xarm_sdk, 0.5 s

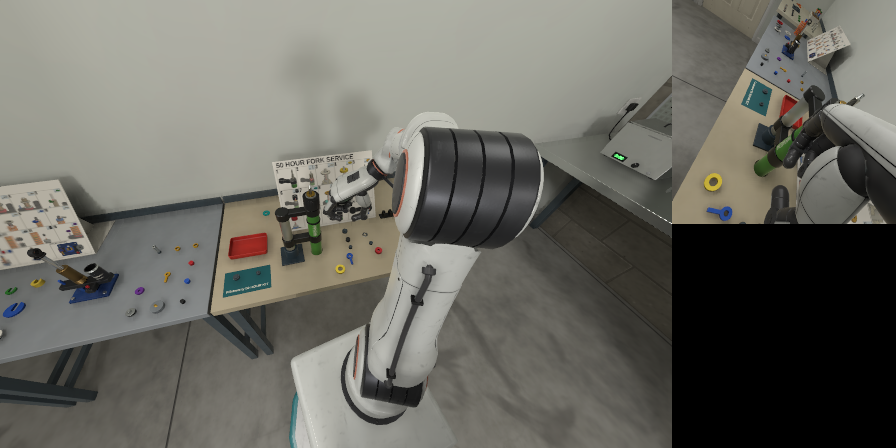R 481 -110 969, 2 -1 -100, 39 92 0, 14, tips 24 42 155, 24 92 157, 9 61 105, -14 57 93, -30 56 84. Base. Head -23 48. Camera 14 125 1521, 62 -26 -74, -39 -92 0
arm.set_servo_cartesian([480.9, -110.1, 969.0, -179.9, 1.1, 157.1])
arm.set_gripper_position(86)
arm.move_thumb(24.2, 41.6, 154.9)
arm.move_index(24.3, 91.8, 157.1)
arm.move_middle(9.1, 61.4, 104.9)
arm.move_ring(-13.9, 57.1, 93.4)
arm.move_little(-30.0, 55.6, 84.4)
base.move(0.0, 0.0, 0.0)
head.move(-22.8, 47.5)

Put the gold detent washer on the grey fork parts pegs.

arm.set_servo_cartesian([492.4, -93.2, 1085.1, -179.8, 0.3, 158.2])
arm.move_thumb(24.2, 41.7, 154.8)
arm.move_index(24.2, 91.6, 157.0)
arm.move_middle(9.1, 61.5, 105.0)
arm.move_ring(-14.0, 56.5, 92.7)
arm.move_little(-29.7, 55.4, 84.6)
